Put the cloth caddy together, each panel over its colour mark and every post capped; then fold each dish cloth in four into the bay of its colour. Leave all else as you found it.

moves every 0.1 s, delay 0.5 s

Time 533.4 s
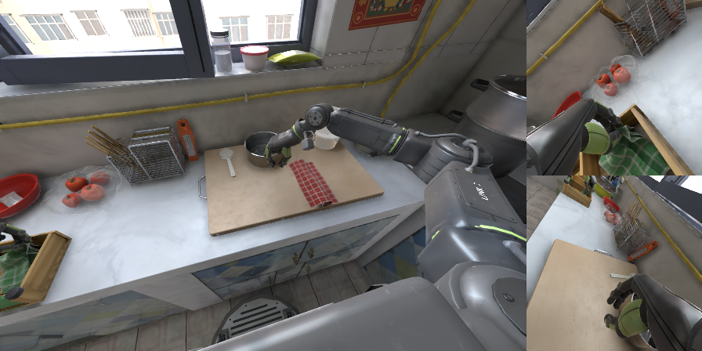C548 R512615361500600500403500524016t515531624i524563625m506562625r490540567l479539560e595566311 L319635292499600507520507402000t519454622i526443626m506450623r490457556l478459551e367562210 E485548

L499506496
L500506497
L500506498
L500505499
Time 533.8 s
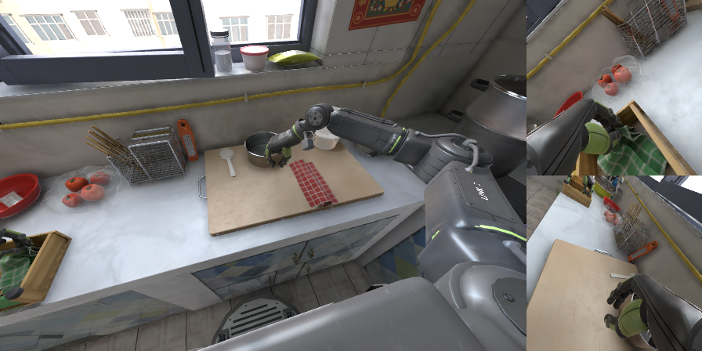C548 R512615361500600500403500524016t515531624i524563625m506562625r490540567l479539560e595566311 L319638290498599513520514403000t519454622i526443626m506450623r490457556l478459551e367563208 E485548

L500503498
L501501498
hold
hold
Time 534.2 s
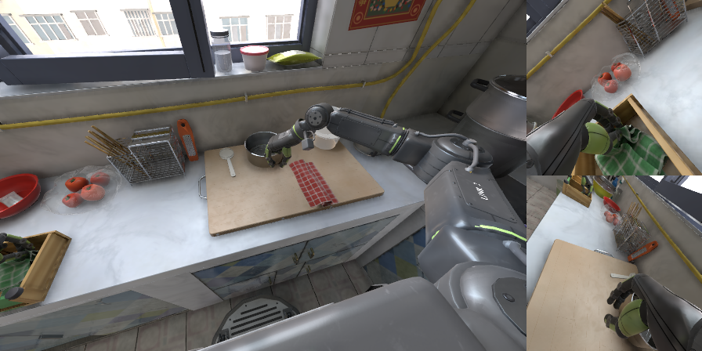C548 R512615361500600500403500524016t515531624i524563625m506562625r490540567l479539560e595566311 L318642289497599514520514403000t519454622i526443626m506450623r490457556l478459551e367565209 E485548

hold
Lt501476487i494517493m499510494r500500501
Lt499489495i495511496m499504498r500502503l500501501
Lt497504501i497503499m499496501r500501505l501502506
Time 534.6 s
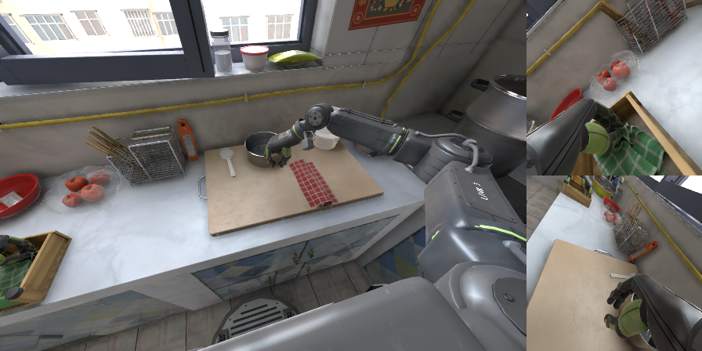C548 R512615361500600500403500524016t515531624i524563625m506562625r490540567l479539560e595566311 L317643289497599514520514403000t519454622i526443626m506450623r490457556l478459551e367565210 E485548

Lt496509502i498501499m499494502r500501505l501502507
Lt496510502i499502499m500493502r500501504
Lt496508502m500494502r500500502l500500503
L502498498t498508501i500495500m500491501r500500502
L502498497t500505500m500494500r500500502l500500501
L501497497t501506500i500493500m500494500r500500502
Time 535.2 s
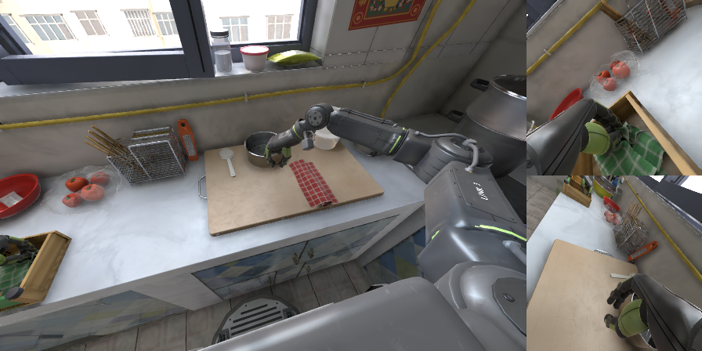C548 R512615361500600500403500524016t515531624i524563625m506562625r490540567l479539560e595566311 L318643289497599514520514403000t519456623i524442626m506449623r490459560l479460555e368565209 E485548

L501495498
L501491499r500501501
L501488500t500501500r500501501
L501486500
